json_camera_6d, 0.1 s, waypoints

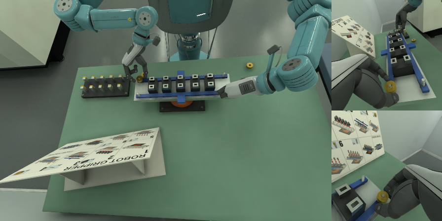R -110 -137 679, 24 68 70, -94 34 0, 20, tips 15 23 124, 15 72 126, 6 44 71. L 227 -74 607, 0 -2 100, 94 -33 -1, 20, tips 15 -22 124, 16 -71 125, 7 -44 72. Base. Camera 678, -13 -36 -92
{"right": {"position": [-0.110, -0.137, 0.679], "rotation": [0.235, 0.655, -0.718, -0.941, 0.338, 0.000], "gripper": 0.020, "thumb": [0.015, 0.023, 0.124], "index": [0.015, 0.072, 0.126], "middle": [0.006, 0.044, 0.071]}, "left": {"position": [0.227, -0.074, 0.607], "rotation": [-0.330, -0.944, -0.015, 0.944, -0.330, -0.006], "gripper": 0.020, "thumb": [0.015, -0.022, 0.124], "index": [0.016, -0.071, 0.125], "middle": [0.007, -0.044, 0.072]}, "base": [0.000, 0.000, 0.000]}

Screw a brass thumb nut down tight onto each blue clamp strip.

{"right": {"position": [-0.110, -0.137, 0.678], "rotation": [0.235, 0.656, -0.718, -0.941, 0.338, 0.000], "gripper": 0.021, "thumb": [0.015, 0.022, 0.125], "index": [0.015, 0.072, 0.126], "middle": [0.007, 0.044, 0.072]}, "left": {"position": [0.227, -0.074, 0.607], "rotation": [-0.330, -0.944, -0.015, 0.944, -0.330, -0.006], "gripper": 0.021, "thumb": [0.015, -0.022, 0.124], "index": [0.016, -0.072, 0.126], "middle": [0.007, -0.044, 0.074]}, "base": [0.000, 0.000, 0.000]}
